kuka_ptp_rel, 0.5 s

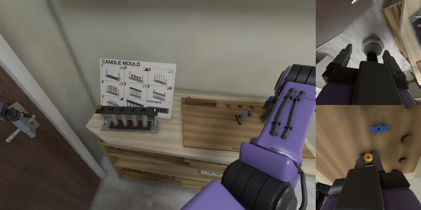R joints 152 57 -69 62 30 -68 -113, 179 -802 874, 0 0 -100, 73 -68 0, 26. L joints 158 14 23 89 5 -90 49, 511 185 1106, 0 0 -100, 0 -100 0, 94. Torso joints 704. Base. Head -34 43. Camera 119 -47 1425, 60 -41 -69, -56 -83 0

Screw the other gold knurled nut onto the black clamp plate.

R: PTP_REL {A1 2.68, A2 -5.81, A3 -1.71, A4 5.85, A5 -0.13, A6 0.00, A7 -1.71}
R: GRIP(0.0)
L: PTP_REL {A1 0.01, A2 0.12, A3 -0.06, A4 0.06, A5 -0.06, A6 0.05, A7 -0.09}
